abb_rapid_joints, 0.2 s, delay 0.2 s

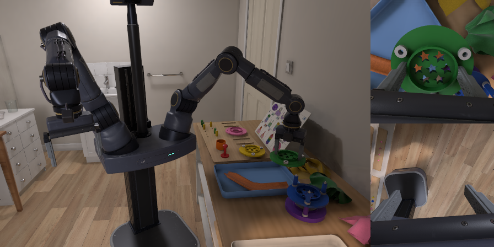R joints 3 9 -8 95 -19 73 -5, 411 -344 1098, 0 0 -100, 0 -100 0, 110. L joints 0 47 -48 76 19 57 71, 506 456 923, 0 0 -100, 92 39 0, 85. Torso joints 548. Base. Camera 1100 -377 1410, -82 46 -34, 50 87 -3
T_ROB_R: MoveAbsJ [2.7,8.6,-7.7,95.5,-19.4,73.2,-5.1], vmax, fine, tool0;
T_ROB_R: g_MoveTo 110.0;
T_ROB_L: MoveAbsJ [-0.2,47.5,-47.9,75.6,19.3,57.5,70.7], vmax, fine, tool0;
T_ROB_L: g_MoveTo 84.8;
Set_torso [548.5];
Set_base [0.0,0.0,0.0];

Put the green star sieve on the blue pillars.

T_ROB_L: MoveAbsJ [0.9,59.7,-45.9,52.2,21.8,69.0,84.3], vmax, fine, tool0;
T_ROB_L: g_MoveTo 75.5;
Set_base [-0.1,0.1,0.0];
